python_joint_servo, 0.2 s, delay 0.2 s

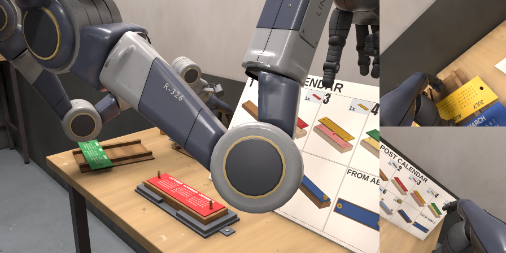R joints 70 67 -27 103 62 -115 2, 410 -427 323, 0 0 -100, 100 0 0, 96, tips 15 -12 123, 24 105 124, 6 106 125, -10 40 66, -22 39 60. L joints -16 36 1 69 -10 -70 16, 619 69 29, 0 0 -100, -100 1 0, 68, tips 14 -6 124, 24 -89 125, 6 -89 126, -10 -41 67, -21 -39 60. Torso joints 654. Base. Camera -132 -714 441, 60 73 -33, 77 -63 -1
right.servo_j([1.219, 1.171, -0.475, 1.791, 1.090, -2.011, 0.029])
right.gripper.move(0.096)
right.move_thumb(0.015, -0.012, 0.123)
right.move_index(0.024, 0.105, 0.124)
right.move_middle(0.006, 0.106, 0.125)
right.move_ring(-0.010, 0.040, 0.066)
right.move_little(-0.022, 0.039, 0.060)
left.servo_j([-0.287, 0.625, 0.009, 1.210, -0.175, -1.215, 0.278])
left.gripper.move(0.068)
left.move_thumb(0.014, -0.006, 0.124)
left.move_index(0.024, -0.089, 0.125)
left.move_middle(0.006, -0.089, 0.126)
left.move_ring(-0.010, -0.041, 0.067)
left.move_little(-0.021, -0.039, 0.060)
torso.move(0.654)
base.move(0.000, 0.000, 0.000)

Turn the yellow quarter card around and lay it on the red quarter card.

right.servo_j([1.219, 1.173, -0.475, 1.790, 1.091, -2.012, 0.030])
right.move_middle(0.005, 0.106, 0.125)
right.move_little(-0.021, 0.039, 0.060)
left.servo_j([-0.285, 0.635, 0.008, 1.187, -0.179, -1.198, 0.280])
left.gripper.move(0.057)
left.move_thumb(0.016, -0.007, 0.125)
